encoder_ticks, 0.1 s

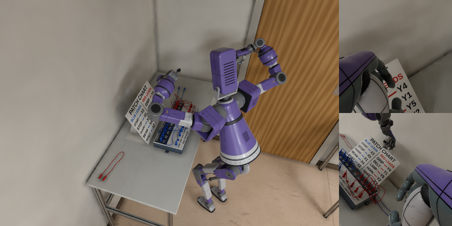R joints 117 107 -49 106 140 -90 -34, 286 -380 418, 17 21 -96, 58 77 27, 10, tips 18 29 107, 17 65 108, 7 44 74, -10 40 66. L joints 130 47 -82 114 67 -81 90, 544 105 331, 16 -30 -94, -96 -27 -8, 11, tips 17 -29 107, 18 -65 108, 7 -44 74, -10 -40 66. Torso joints 441. Base. Camera -566 1042 1466, 53 -47 -70, -67 -74 -1
3381,3263,1491,3256,3642,1021,1658,10,18,29,107,17,65,108,7,44,74,-10,40,66,3525,2585,1113,3350,2811,1126,3076,11,17,-29,107,18,-65,108,7,-44,74,-10,-40,66,441,0,0,2048

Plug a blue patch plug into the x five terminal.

3381,3262,1492,3256,3641,1021,1659,11,17,29,107,17,65,108,6,43,74,-10,40,66,3524,2586,1113,3350,2811,1127,3075,11,17,-29,106,18,-65,107,7,-44,74,-10,-40,66,441,14,-31,2034
